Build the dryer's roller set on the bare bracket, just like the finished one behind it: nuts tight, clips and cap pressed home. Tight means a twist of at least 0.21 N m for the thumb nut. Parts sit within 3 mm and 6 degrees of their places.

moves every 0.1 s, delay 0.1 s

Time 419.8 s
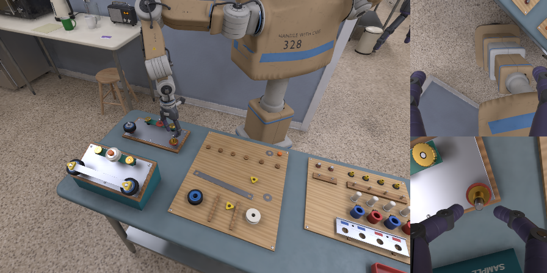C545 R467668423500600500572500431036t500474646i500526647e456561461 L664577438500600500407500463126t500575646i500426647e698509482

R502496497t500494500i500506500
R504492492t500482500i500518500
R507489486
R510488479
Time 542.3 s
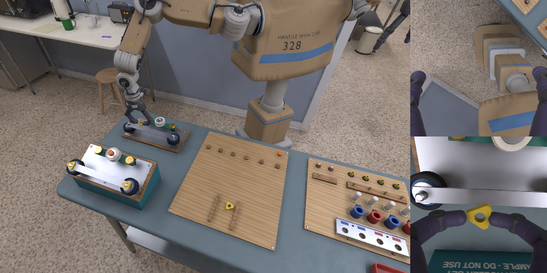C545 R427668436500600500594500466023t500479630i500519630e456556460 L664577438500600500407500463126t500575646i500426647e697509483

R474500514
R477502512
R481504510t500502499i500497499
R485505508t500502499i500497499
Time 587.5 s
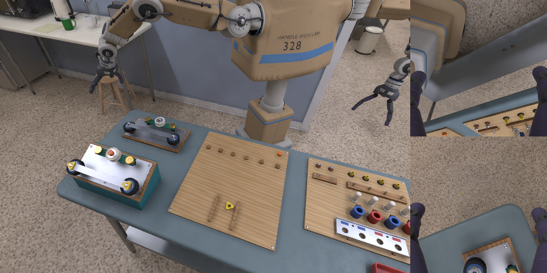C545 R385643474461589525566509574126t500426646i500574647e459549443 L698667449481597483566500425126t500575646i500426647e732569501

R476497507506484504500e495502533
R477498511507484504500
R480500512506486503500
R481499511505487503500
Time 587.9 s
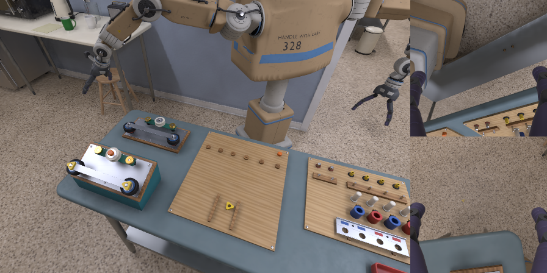C545 R374642477451584522546504589126t500426646i500574647e457552457 L698667449481597483566500425126t500575646i500426647e732569501

R485499509504490503500
R490499507504493502500
hold
hold
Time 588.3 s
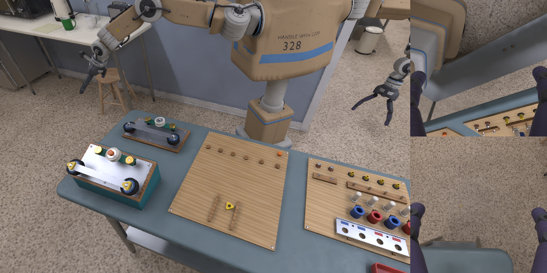C545 R369643480447582520536500593126t500426646i500574647e457556463 L698667449481597483566500425126t500575646i500426647e732569501

R500498501500500501500
hold
hold
R509498498499500498500t500505500i500494500e502493505
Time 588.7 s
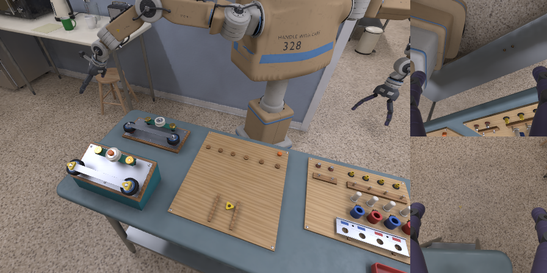C545 R369643480446582520536500593126t500426646i500574647e457557464 L698667449481597483566500425126t500575646i500426647e732569501

R518498494498501497500t500512500i500488500
R526497491497502495500t500512500i500488500e505480507
R533497488497502493500t500510500i500489500
R538498485496502492500t500507500i500489500
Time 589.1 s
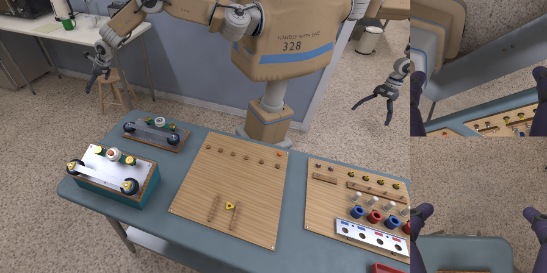C545 R380642475452586518538501593105t500439646i500561647e459548466 L698667449481597483566500425126t500575646i500426647e732569501

R541500482496503491500t500505500i500489500
R542501480496503490500t500505500i500489500
R541501480495503490500t500506500i500489498
R542500480495504490500t500507500i500489494
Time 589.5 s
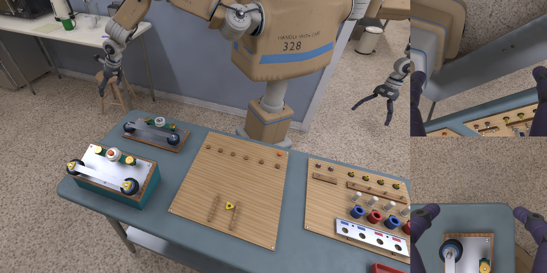C545 R400643465466593514542502591081t500447646i500545646e462539467 L698667449481597483566500425126t500575646i500426647e732569501

R542499481496504490500t500508500i500488489
R540500480496503490500t500508498i500487486
R539501478495503490500t500508495i500489489
R538501478495503490500t500508492i500497494
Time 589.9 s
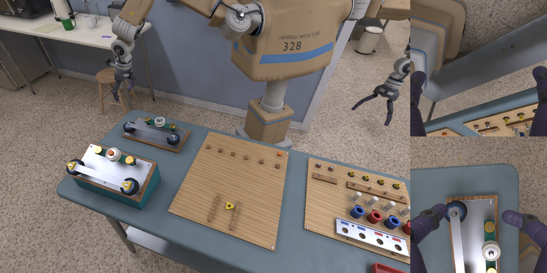C545 R418643455480598509547502588055t500458643i500530632e465533468 L698667449481597483566500425126t500575646i500426647e732569501

R538501479495503490500t500509489i500498498
R539501478495503490500t500511488i500498499
R539502476496504490500t500509492i500497500
R537502476496504491500t500506498i500497499
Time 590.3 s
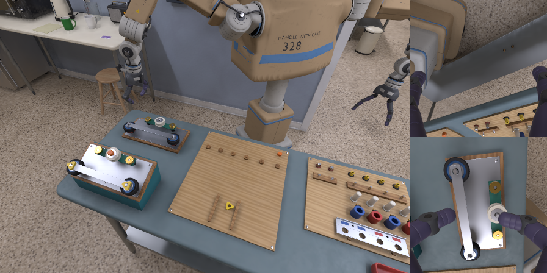C545 R435645445494600503551500586041t500470631i500528630e466531468 L698667449481597483566500425126t500575646i500426647e732569501

R537501475496503491500t500502504i500488496
R537501476497503494500t500497501i500499500
R537503476t500499497i500502501
R537504475499502499500t500501496
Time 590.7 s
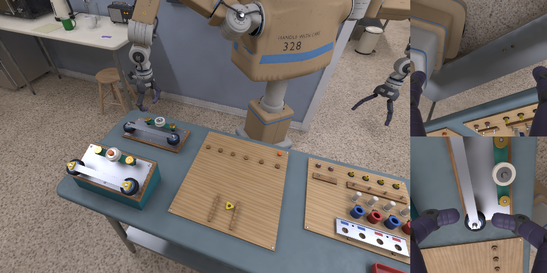C545 R449646434500600500554500584038t500469632i500524630e466531465 L698667449481597483566500425126t500575646i500426647e732569501

R536505474500503500500t500502498
R535505472500503500500t500502500
R534506471500502499500
R533507469499502499500e491518474
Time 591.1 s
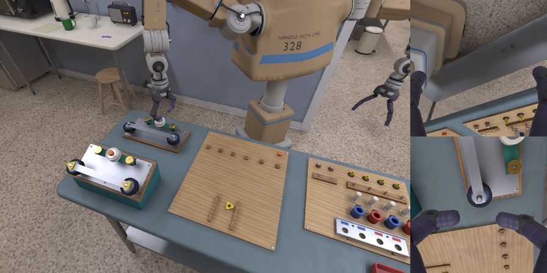C545 R465648422500600500557500582038t500472630i500527630e463535456 L698667449481597483566500425126t500575646i500426647e732569501

R533508468499503500500 Le500503503
R531508469
R532509470500502500500
R533509469500503500500
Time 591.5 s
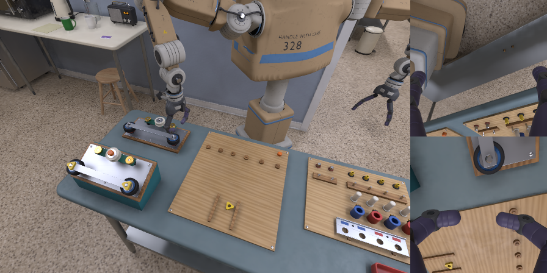C545 R481653405500600500561500579038t500472630i500527630e460545442 L698667449481597483566500425126t500575646i500426647e732570502

R533509468500503500500
R532508468499502500500
R530508470499502500500
R528509470500502500500
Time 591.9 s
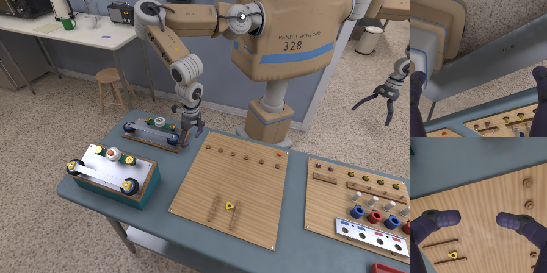C545 R495657391500600500564500577038t500472630i500527630e461562427 L698667449481597483566500425126t500575646i500426647e732570502

R528510469500502500500
R527511468499502500500
R527512468500502501500e526529467
R527513468500502501500e529518466
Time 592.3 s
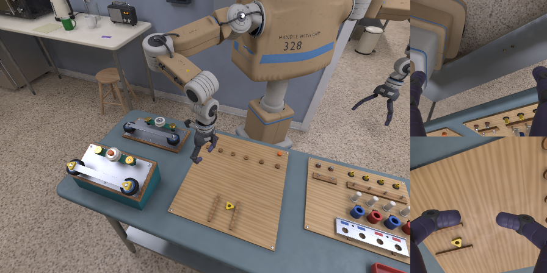C545 R507663376501600501566499575038t500472630i500527630e470579413 L698667449481597483566500425126t500575646i500426647e732570502

R527514465499502501500e531512466
R525516466e533508469 Le500499500
R523517465499502500500e535504471
R519518466e536502474
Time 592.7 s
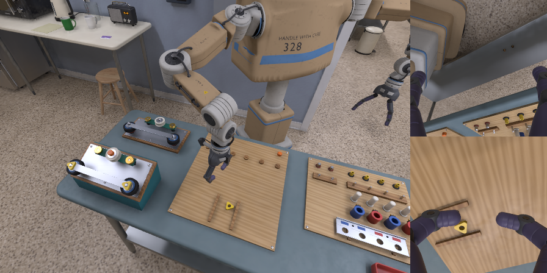C545 R516670362501600501568499573038t500472630i500527630e485582399 L698667449481597483566500425126t500575646i500426647e732570502

R516520467498502500500
R514522470
R511524475
R507521482
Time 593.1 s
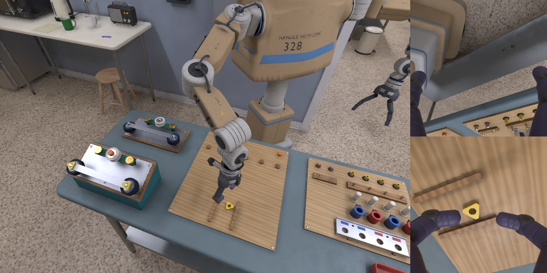C545 R523680348501600501570499572038t500472630i500527630e501587390 L698667449481597483566500425126t500575646i500426647e732570502

R503515489
R500507495
hold
hold
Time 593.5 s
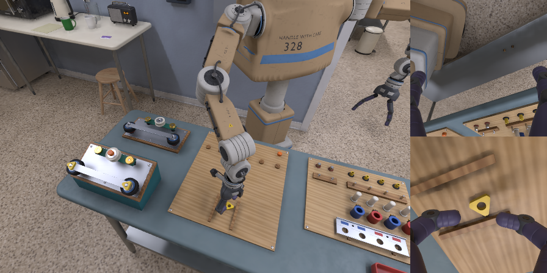C545 R524684344501600500570500572038t500472630i500527630e507589389 L698667449481597483566500425126t500575646i500426647e732570503

hold
hold
hold
R499500503
R498500503
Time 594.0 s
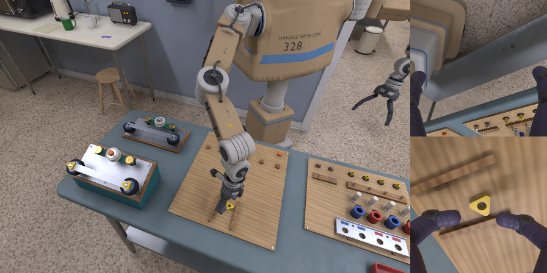C545 R524684345500600500570500572038t500472630i500527630e506589389 L698667449481597483566500425126t500575646i500426647e732570502

hold
hold
hold
R501502502
R501506502
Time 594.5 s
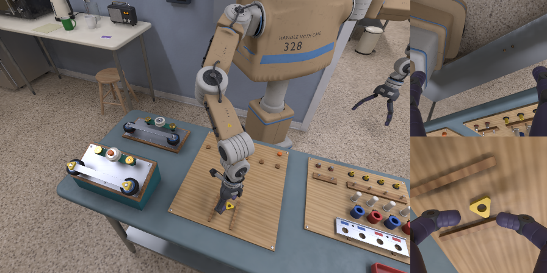C545 R524685345501600500570500572038t500472630i500527630e506589389 L698667449481597483566500425126t500575646i500426647e732570502

R501507502
R501507502500499500500
R500506501
R500504501
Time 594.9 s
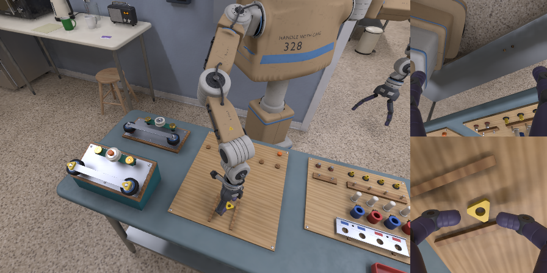C545 R524688345501600500569500572038t500472630i500527630e509591389 L698667449481597483566500425126t500575646i500426647e732570502

R500502502
hold
hold
hold
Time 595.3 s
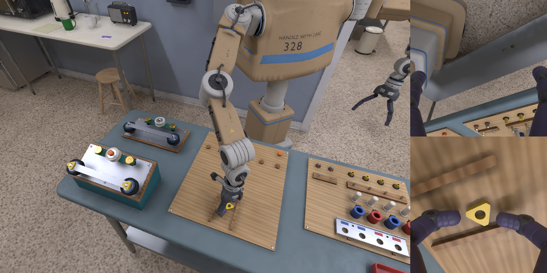C545 R524689345501600500569500572038t500472630i500527630e510592389 L698667449481597483566500425126t500575646i500426647e732570503

hold
Rt500505500i500495500
R499499501
hold
Rt500503500i500495501
Ri500495501
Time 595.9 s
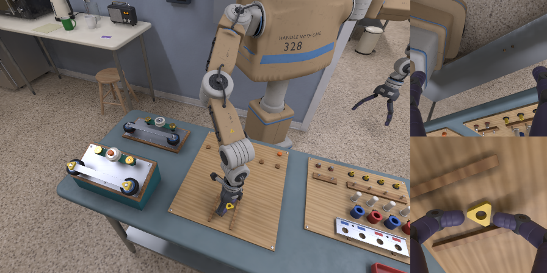C545 R524690345500600500569500572028t500477630i500522630e510592389 L698667449481597483566500425126t500575646i500426647e732570502

Rt500502500i500495500
Rt500503500i500494500
Rt500504500i500494500
Rt500501500i500498500
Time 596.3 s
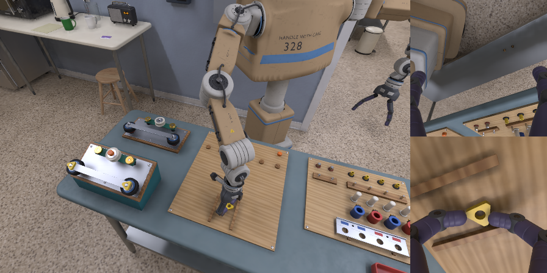C545 R524690345500600500569500572021t500479631i500517631e510592389 L698667449481597483566500425126t500575646i500426647e732570502

Rt500501498i500496497
Rt500503497i500494496
hold
Rt500505498i500494498
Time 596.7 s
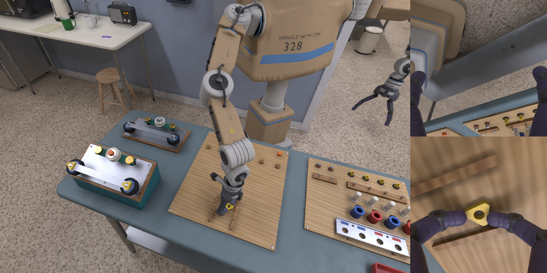C545 R524690345500600500569500572021t500479630i500516631e510592389 L698667449481597483566500425126t500575646i500426647e732570502

hold
hold
hold
hold
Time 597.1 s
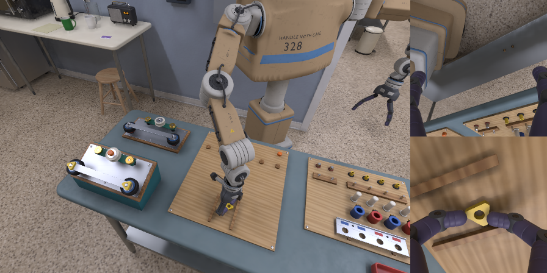C545 R524690345501600500569500572021t500479630i500517631e510592389 L698667449481597483566500425126t500575646i500426647e732570502

R499497502
R500494502
R500492502
R499491502
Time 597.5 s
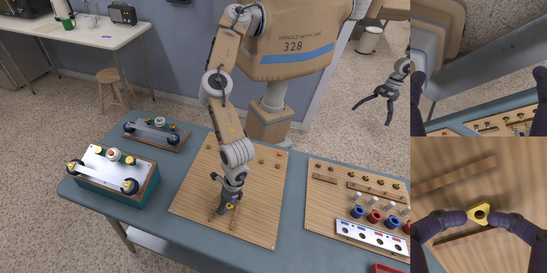C545 R524688345500600500569500572021t500479630i500517631e508591389 L698667449481597483566500425126t500575646i500426647e732570502

R499492501
R500493501
hold
hold
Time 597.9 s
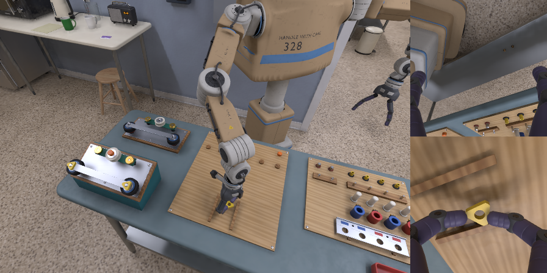C545 R524686345500600500569500572021t500479630i500517631e507590389 L698667449481597483566500425126t500575646i500426647e732570502

hold
R498496504
R496493506i500493496
R495490509
